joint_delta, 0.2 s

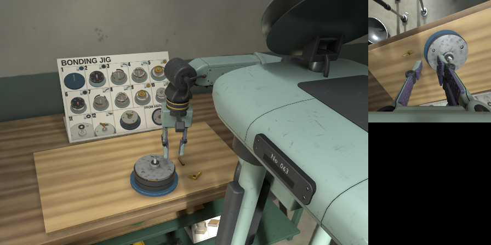R joints 50 110 -63 138 -58 92 -71, 474 128 131, 0 0 -100, 26 96 0, 34. Torso joints 611. Base. Camera -271 462 726, 77 -37 -52, -39 -92 8

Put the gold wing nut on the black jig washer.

R527506503509511492576500 T501 B500500500
